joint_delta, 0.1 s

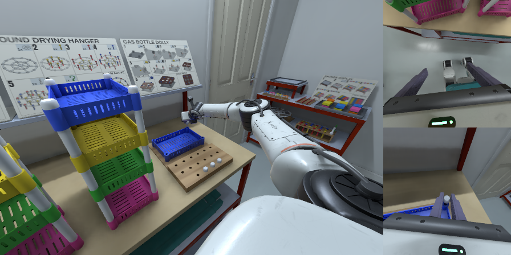R joints 88 59 -110 48 -111 27 45, 673 -690 105, 66 -42 -62, -54 -84 -1, 22. L joints 101 36 -71 130 -66 103 -81, 281 117 232, 0 0 -100, 0 -100 0, 128. Torso joints 356. Base. Head -51 30. Camera 128 -70 530, 55 -67 -50, -77 -63 0

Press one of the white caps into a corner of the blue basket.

R482493500486502485503478 L500501500500500500500500 B500500500
